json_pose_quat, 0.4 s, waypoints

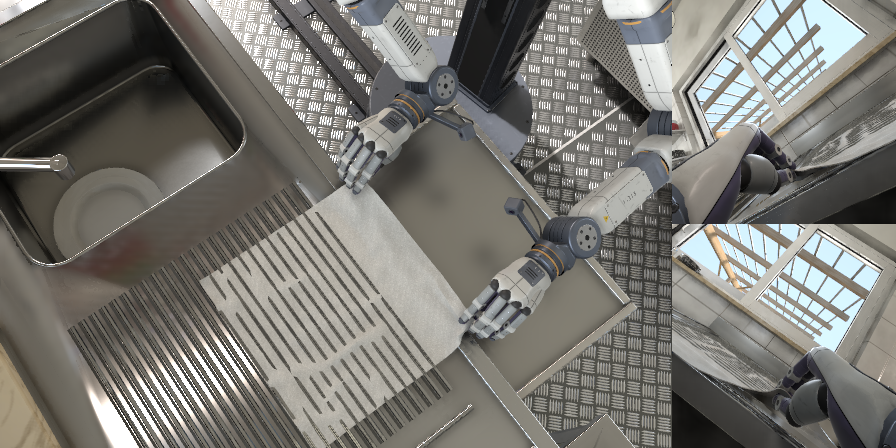R 577 137 910, 81 4 -59, 59 4 81, 0, tips 16 38 123, 20 48 125, 5 45 125, -13 47 122, -27 49 109. L 621 425 906, 85 -7 -52, -52 4 -85, 0, tips 16 -39 126, 23 -50 125, 3 -46 125, -12 -47 122, -28 -49 109. Camera 964 425 2056, -26 -22 -94, -69 73 2
{"right": {"position": [0.577, 0.137, 0.910], "rotation": [0.314, 0.611, 0.649, 0.327], "gripper": 0.000, "thumb": [0.016, 0.038, 0.123], "index": [0.020, 0.048, 0.125], "middle": [0.005, 0.045, 0.125], "ring": [-0.013, 0.047, 0.122], "little": [-0.027, 0.049, 0.109]}, "left": {"position": [0.621, 0.425, 0.906], "rotation": [0.332, -0.593, 0.640, -0.359], "gripper": 0.000, "thumb": [0.016, -0.039, 0.126], "index": [0.023, -0.050, 0.125], "middle": [0.003, -0.046, 0.125], "ring": [-0.012, -0.047, 0.122], "little": [-0.028, -0.049, 0.109]}}

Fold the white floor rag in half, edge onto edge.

{"right": {"position": [0.588, 0.135, 0.939], "rotation": [0.312, 0.612, 0.647, 0.330], "thumb": [0.018, 0.060, 0.114], "index": [0.019, 0.034, 0.118], "middle": [0.005, 0.040, 0.122], "ring": [-0.013, 0.048, 0.122]}, "left": {"position": [0.634, 0.423, 0.934], "rotation": [0.318, -0.600, 0.650, -0.341], "thumb": [0.018, -0.070, 0.112], "index": [0.019, -0.035, 0.119], "middle": [0.004, -0.040, 0.122], "little": [-0.027, -0.049, 0.109]}}
